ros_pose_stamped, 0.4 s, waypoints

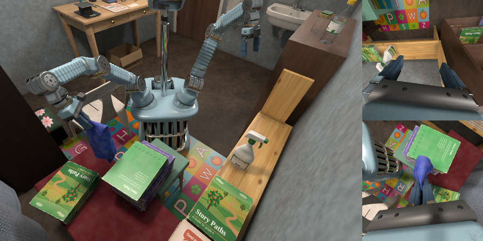R 544 -360 855, 10 44 -89, 100 -4 9, 9. L 206 452 1010, 29 17 -94, -50 87 0, 94. Camera 1108 -85 1476, -66 14 -73, 13 99 7
right_pose: {position: {x: 0.5437, y: -0.3596, z: 0.8546}, orientation: {x: -0.695, y: -0.681, z: -0.192, w: 0.125}}
right_gripper: {position: 0.0091}
left_pose: {position: {x: 0.2061, y: 0.4519, z: 1.0104}, orientation: {x: -0.254, y: 0.952, z: 0.045, w: 0.167}}
left_gripper: {position: 0.0940}

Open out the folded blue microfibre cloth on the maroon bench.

right_pose: {position: {x: 0.5450, y: -0.3427, z: 0.8206}, orientation: {x: -0.501, y: -0.841, z: -0.177, w: 0.104}}
right_gripper: {position: 0.0051}
left_pose: {position: {x: 0.2059, y: 0.4521, z: 1.0105}, orientation: {x: -0.254, y: 0.952, z: 0.046, w: 0.167}}
